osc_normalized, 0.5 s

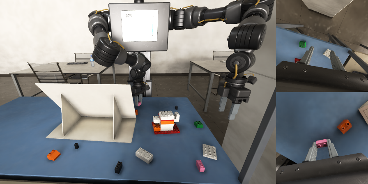R 220 -16 34, 0 0 -100, 78 -62 -1, 31. L 542 343 145, 0 0 -100, 100 0 0, 52. Base. Camera 996 -26 436, -92 1 -38, 2 100 -2

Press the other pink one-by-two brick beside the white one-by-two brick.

[0.188, 0.010, 0.486, -0.006, -0.017, -0.285, 0.99, 0.221, -0.436, 0.018, 0.000, 0.000, 0.000, 0.05, 0.000, 0.000, 0.000]
